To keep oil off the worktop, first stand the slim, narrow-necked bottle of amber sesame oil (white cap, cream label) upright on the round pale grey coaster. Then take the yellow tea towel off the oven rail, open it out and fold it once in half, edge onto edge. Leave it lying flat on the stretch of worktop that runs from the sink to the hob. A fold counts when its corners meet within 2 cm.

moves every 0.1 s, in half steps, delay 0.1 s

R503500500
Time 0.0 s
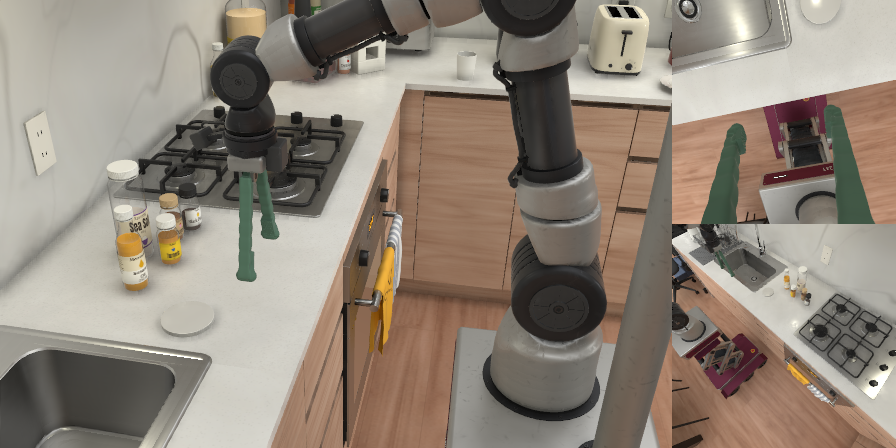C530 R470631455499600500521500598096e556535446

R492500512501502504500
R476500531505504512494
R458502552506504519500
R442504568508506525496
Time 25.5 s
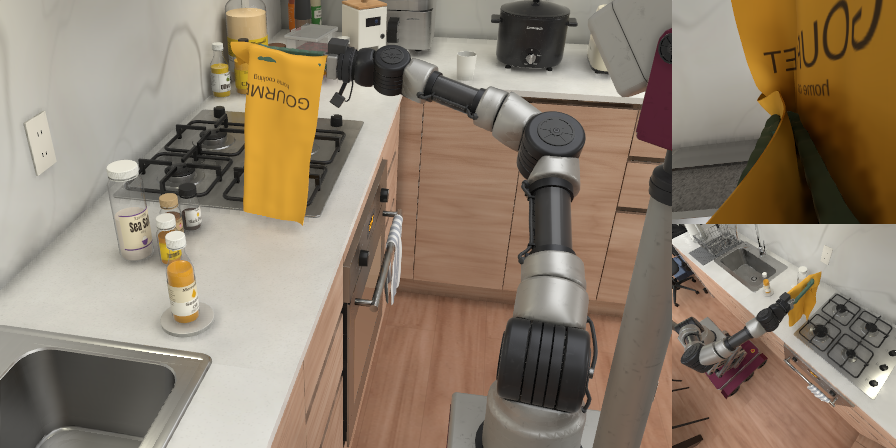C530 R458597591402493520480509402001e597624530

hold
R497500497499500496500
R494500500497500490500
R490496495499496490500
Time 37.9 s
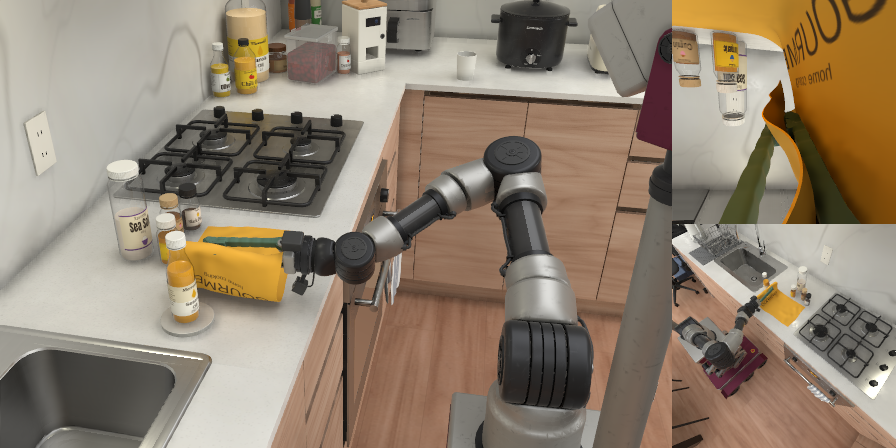C530 R438663514401499512488529405001e584638538

R503498500
R503496503
hold
hold
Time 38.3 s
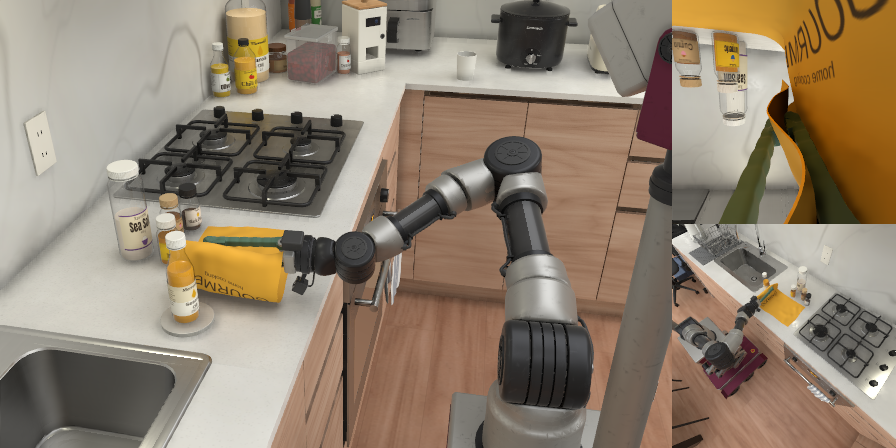C530 R438663514401499512488529405001e584638538

hold
hold
hold
hold
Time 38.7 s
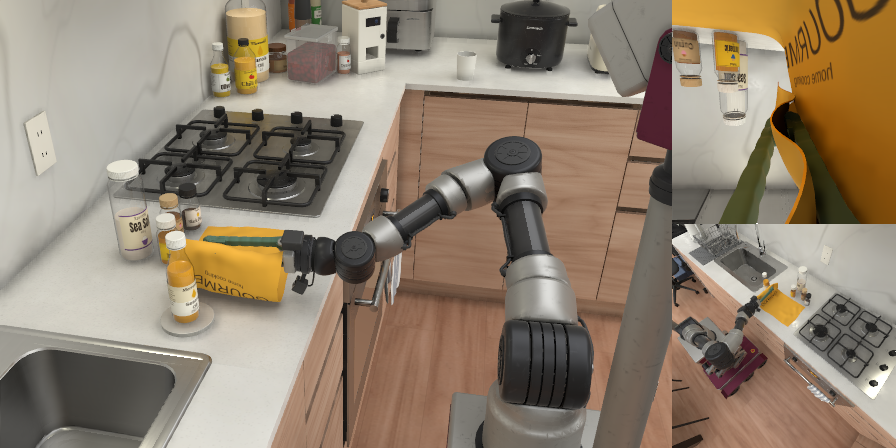C530 R438663514401499512488529405001e584638538

hold
hold
hold
hold
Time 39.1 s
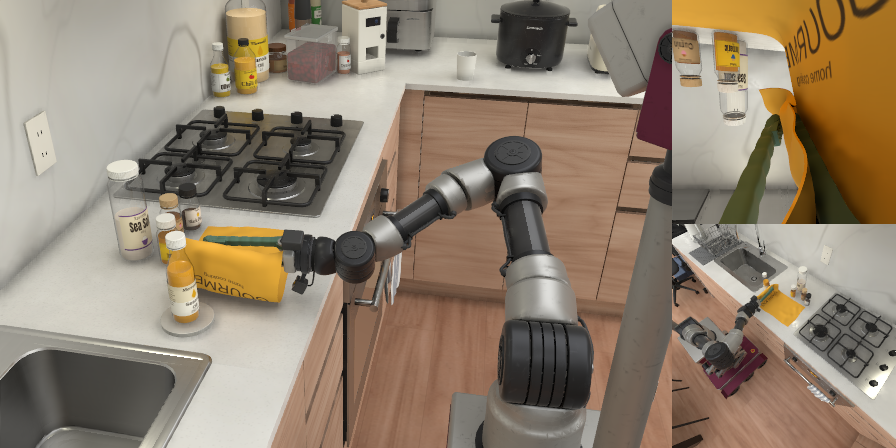C530 R438663514401499512488529405001e584638538

hold
hold
hold
hold
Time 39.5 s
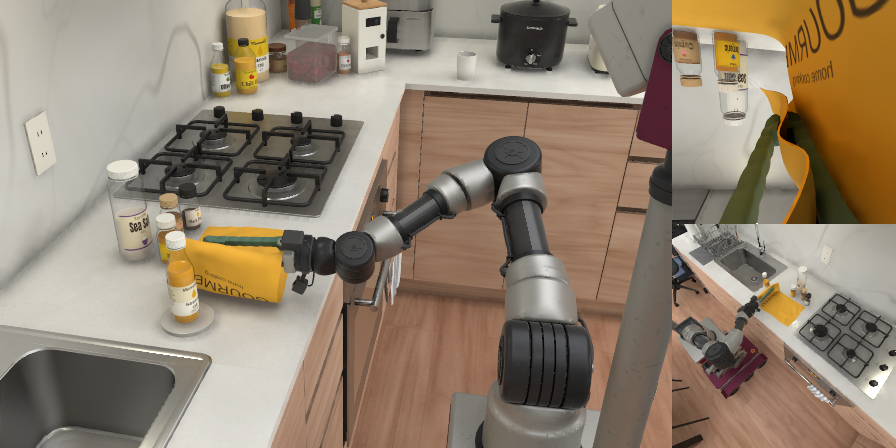C530 R438663514401499512488529405001e584638538

hold
hold
hold
hold
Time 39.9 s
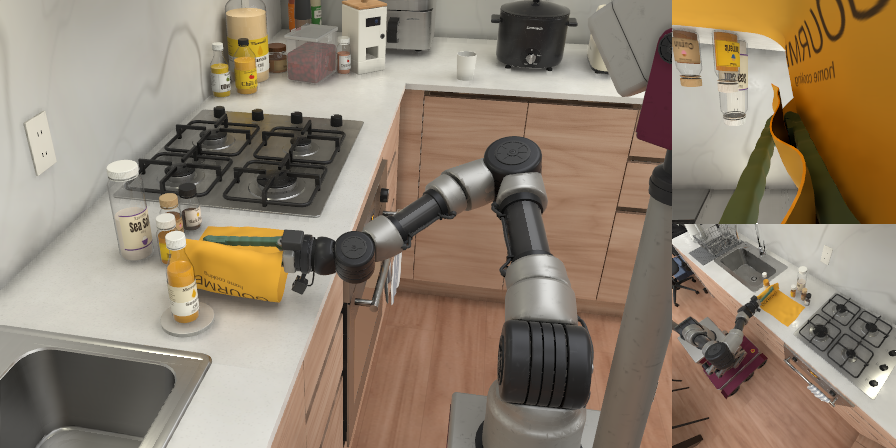C530 R438663514401499512488529405001e584638538

hold
hold
hold
hold
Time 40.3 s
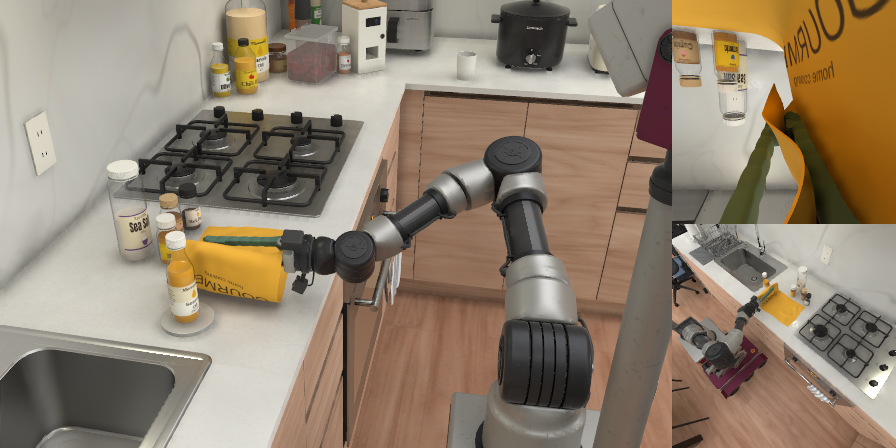C530 R438663514401499512488529405001e584638538

hold
hold
hold
hold
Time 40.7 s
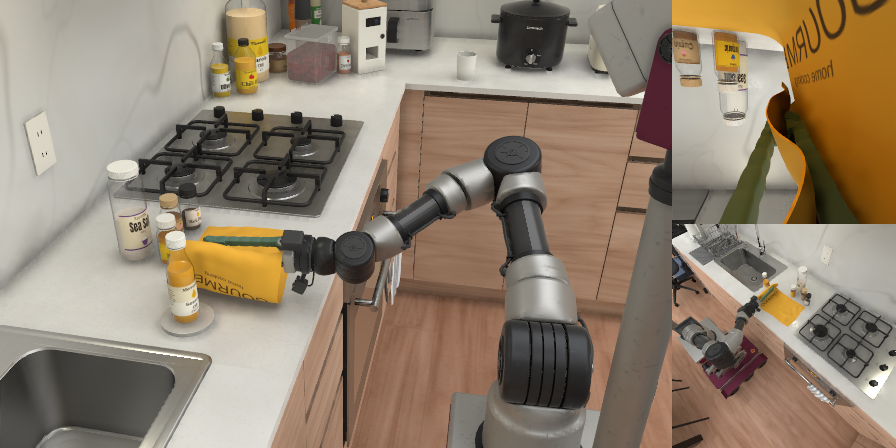C530 R438663514401499512488529405001e584638538

hold
hold
hold
hold
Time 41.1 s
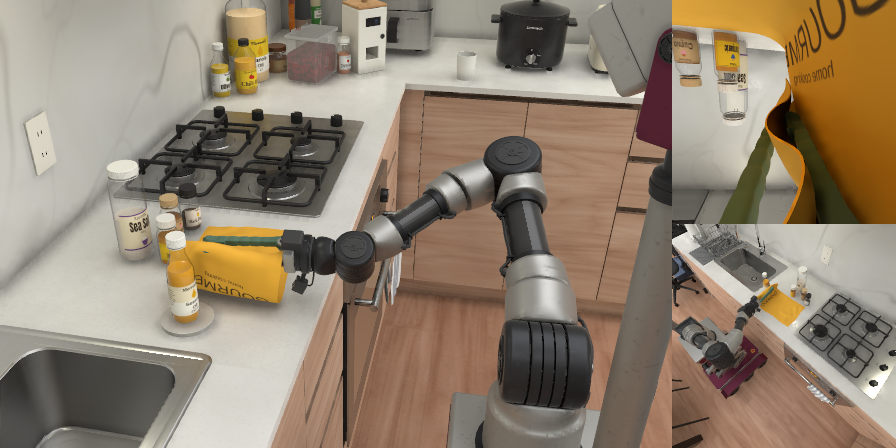C530 R438663514401499512488529405001e584638538

hold
hold
hold
hold
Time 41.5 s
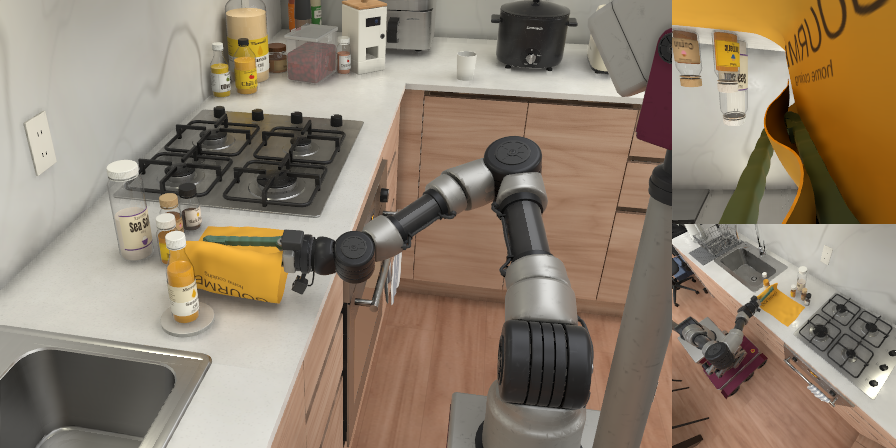C530 R438663514401499512488529405001e584638538

hold
hold
hold
hold
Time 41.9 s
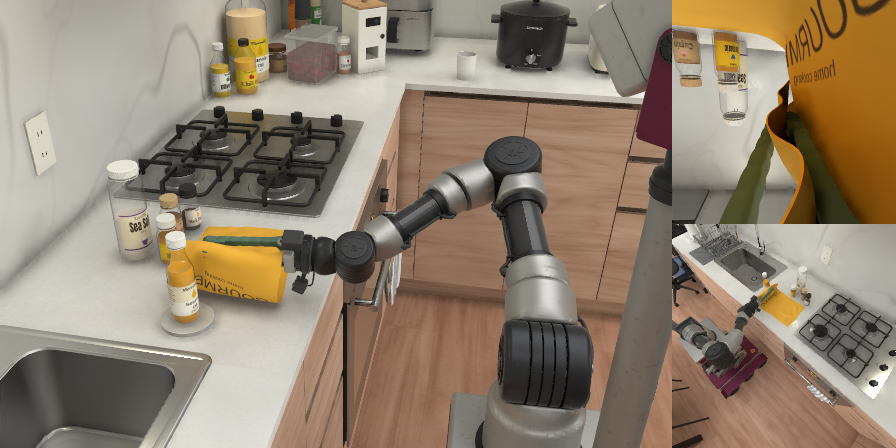C530 R438663514401499512488529405001e584638538

hold
hold
hold
R500492513519500497500
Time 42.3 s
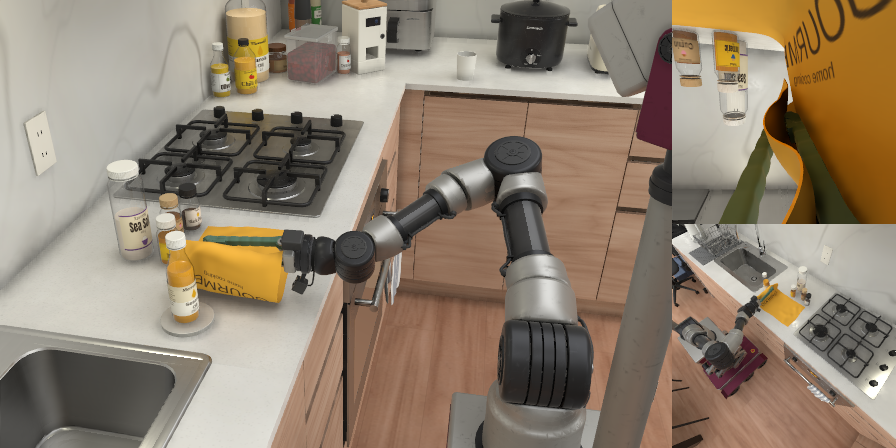C530 R438663514401499512488529405001e584638538

R499486530536500496500
R501482538543500495500
R502484543544500493500
R502490546546502492500
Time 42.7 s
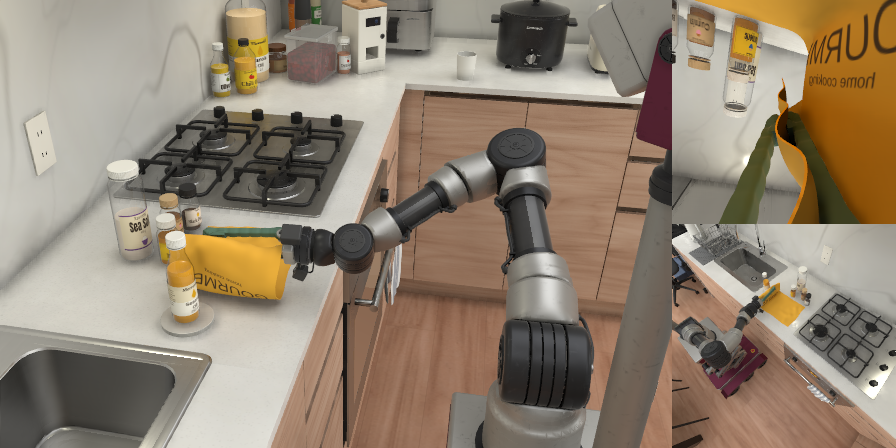C530 R437661521401500512490553416001e586630535

R503494550547502494500
R503500550547502494500
R505506551547502494500e470492499
R506510553546500492500e470500502
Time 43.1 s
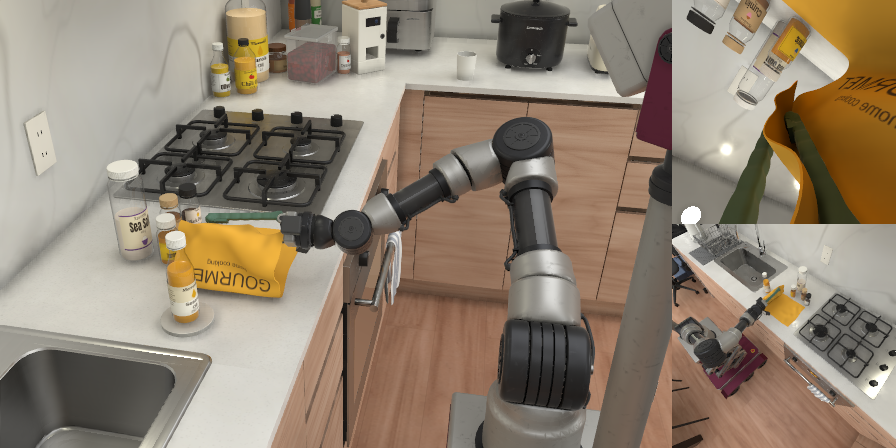C530 R438660531401501513493580440001e587626533

R507516557546500492500e470506505
R508520562546502492500e471516509
R507524560540502492500e469524513
R507528560533500493500e471528515
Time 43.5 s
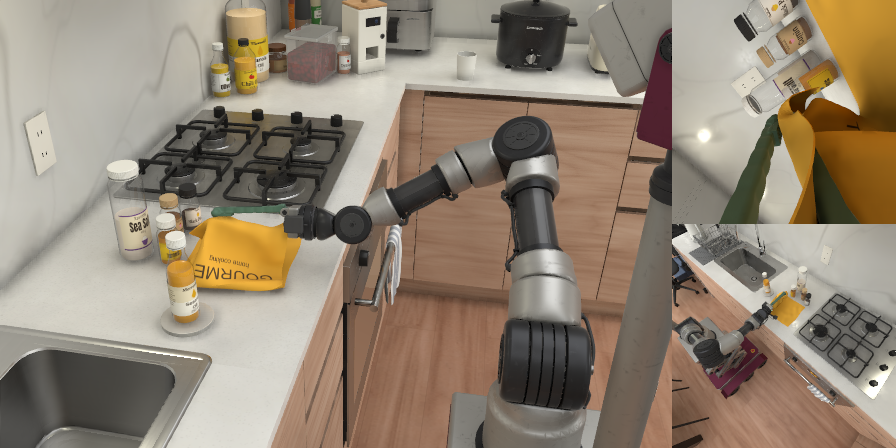C530 R438665544401502514498596471001e588628533

R507530554528500492500e472534516
R509534553522500492500e474542519
R509534550518500493500
R508534546515500493500
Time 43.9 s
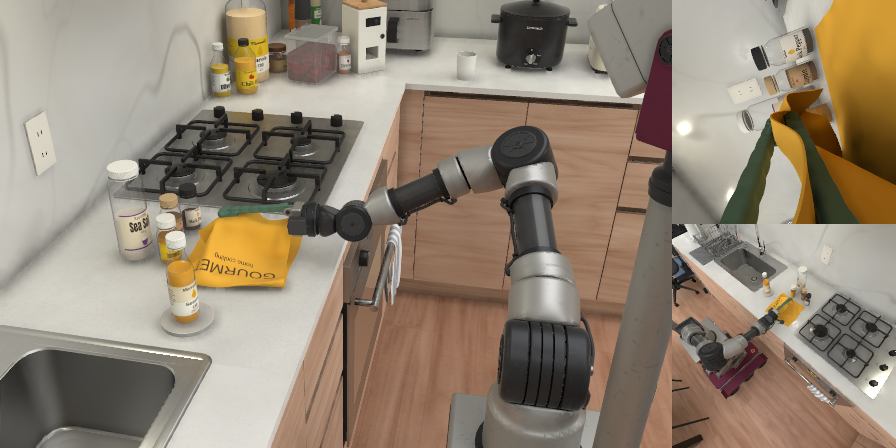C530 R440672556401506514504599491001e589635536

R508536543513500491500
R507532533508500491500
R510526523503500492500
R507526518499502490500
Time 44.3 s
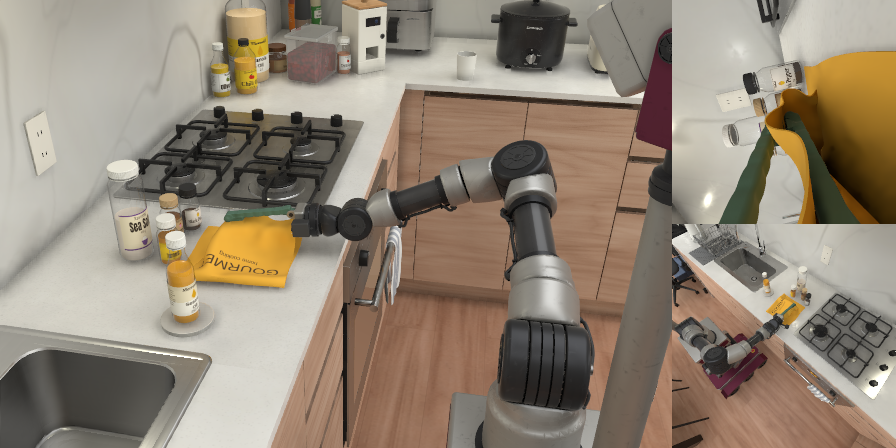C530 R441680564402511514511599498001e591642538

R506524513498502491500
R505516506
R504504502500500497500
hold
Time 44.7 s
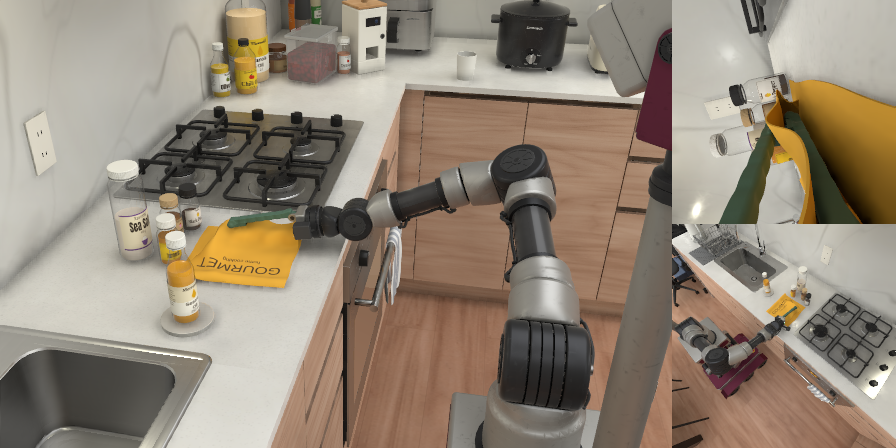C530 R441684567402515514515599498001e590642539

hold
hold
hold
hold
